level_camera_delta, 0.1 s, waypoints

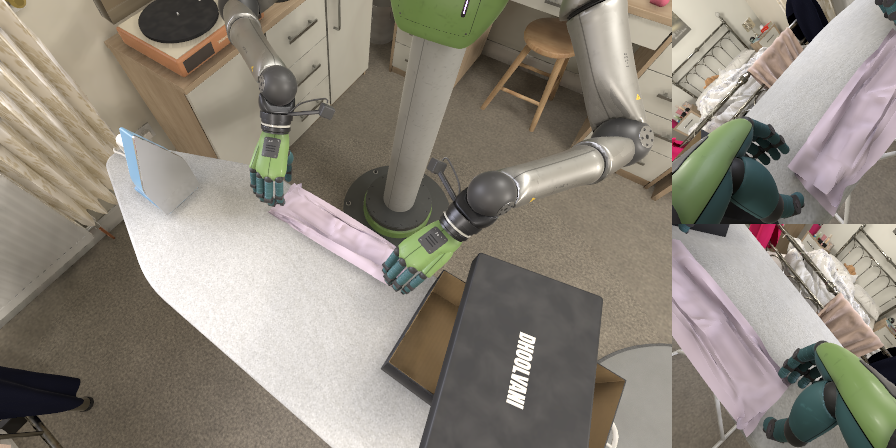R -135 664 436, -1 100 -4, -23 -4 -97, 52, tips 15 13 125, 21 79 126, 4 80 125, -13 80 122, -28 83 109. L 118 658 244, -12 99 -7, 84 14 53, 50, tips 14 -14 124, 21 -79 125, 4 -79 125, -13 -79 122, -28 -82 109. Camera 1588, -2 89 46, 100 2 0

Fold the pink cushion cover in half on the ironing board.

R502507503502498499495t500502500i500497500m500497500r500497500l500498500 L494497508494498509501t500500500i500499500m500500501r500500500l500500500
